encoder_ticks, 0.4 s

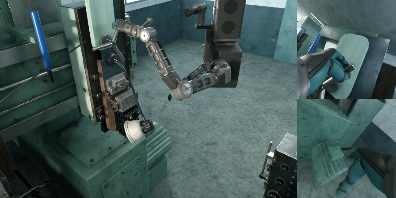R joints -37 52 -8 95 17 -16 35, 301 -454 999, 0 0 -100, 100 0 0, 96, tips 15 -12 123, 21 106 124, 4 106 125, -13 107 122. L joints 83 41 -29 87 -113 50 -117, 653 223 1917, 50 -84 -23, -80 -34 -50, 10, tips 16 -35 124, 22 -59 125, 5 -61 125, -12 -63 122. Torso joints 742. Base. Camera 363 1672 2291, 8 -85 -51, -100 -7 -3
1622,2636,1960,3133,2245,1870,2448,96,15,-12,123,21,106,124,4,106,125,-13,107,122,2996,2520,1718,3038,757,2612,717,10,16,-35,124,22,-59,125,5,-61,125,-12,-63,122,742,0,0,2048

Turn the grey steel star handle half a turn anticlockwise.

1622,2636,1960,3133,2245,1870,2448,96,15,-12,123,21,106,124,4,106,125,-13,107,122,2995,2520,1721,3036,760,2613,723,1,19,-67,108,20,-39,116,5,-50,120,-12,-57,120,742,0,0,2048
